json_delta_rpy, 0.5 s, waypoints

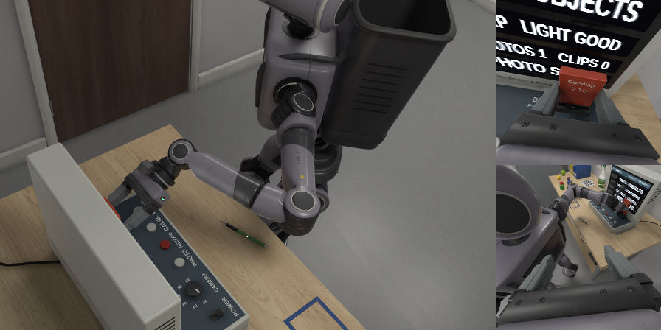R 317 -41 405, -34 75 -57, 87 48 10, 94. L 422 584 143, 62 63 -48, 71 -70 -1, 65. Camera 154 1294 1153, -1 -68 -74, -99 -11 11

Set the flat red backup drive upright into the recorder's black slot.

{"right": {"position": {"x": -0.1, "y": -0.1, "z": 0.1}}, "left": {"position": {"x": -0.8, "y": -0.4, "z": -27.8}, "rotation": {"roll": -0.1, "pitch": 0.7, "yaw": 0.0}, "grip": 0.59}}
